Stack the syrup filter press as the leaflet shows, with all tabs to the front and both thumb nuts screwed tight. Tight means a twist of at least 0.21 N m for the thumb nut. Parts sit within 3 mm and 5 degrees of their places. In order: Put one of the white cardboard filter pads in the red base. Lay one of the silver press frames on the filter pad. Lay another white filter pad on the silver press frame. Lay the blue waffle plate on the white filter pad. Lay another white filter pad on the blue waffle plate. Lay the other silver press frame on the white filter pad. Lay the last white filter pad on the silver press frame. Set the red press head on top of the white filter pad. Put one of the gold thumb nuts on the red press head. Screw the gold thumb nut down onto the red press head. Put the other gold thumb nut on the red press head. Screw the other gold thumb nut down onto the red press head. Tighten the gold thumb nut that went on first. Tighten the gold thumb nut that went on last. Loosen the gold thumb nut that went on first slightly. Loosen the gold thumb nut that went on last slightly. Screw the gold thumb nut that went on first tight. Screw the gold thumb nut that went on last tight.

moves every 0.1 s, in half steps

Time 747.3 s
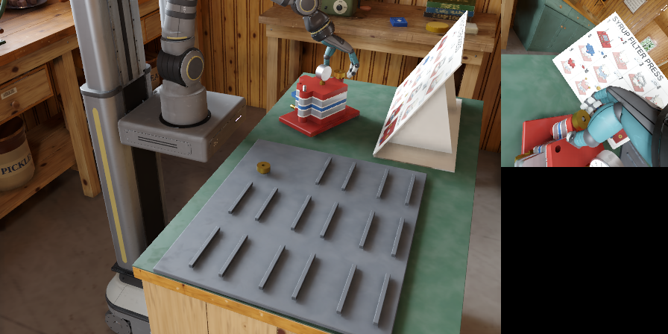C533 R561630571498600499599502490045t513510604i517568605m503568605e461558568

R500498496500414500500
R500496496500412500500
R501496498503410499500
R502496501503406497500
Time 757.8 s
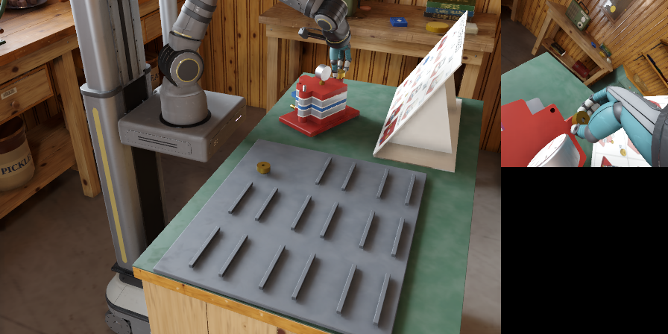C533 R560629571500600498561501579021t512522604i519555605m503557605e478563575

R503498499500558500500i498477490
R503498497501558498500
R503498497501558498500i496480492
R503498497501556498500t507536482i493485494m500484494
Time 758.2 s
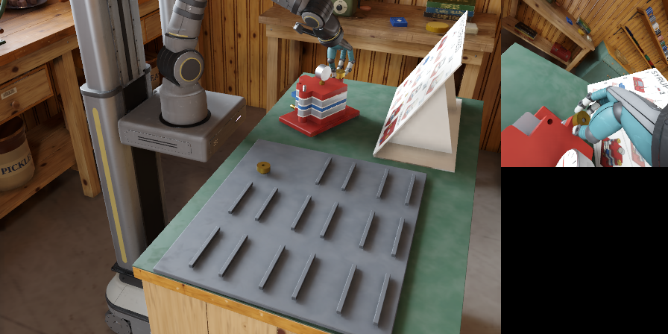C533 R560629571500600499582501558019t509523604i524551604m504558605e469560573

R504498495500540500500
Rt509536482i497480491
hold
hold
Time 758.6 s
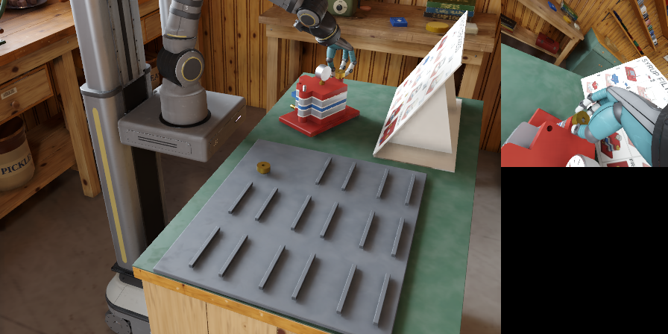C533 R560629571500600499591501542020t512523604i523552605m502557605e466559571

hold
hold
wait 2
Rt508536482
hold
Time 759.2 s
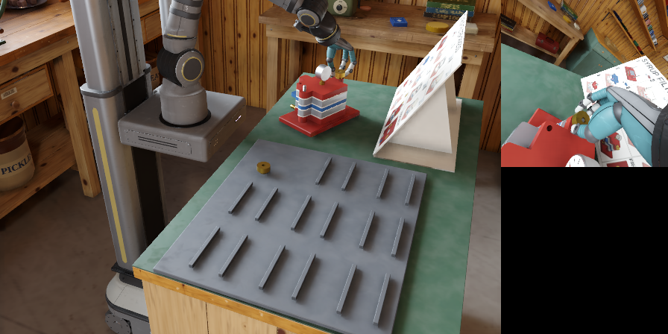C533 R561629571500600499591501542019t513523604i523552605m502557605e466559571

hold
Ri493479490
hold
hold
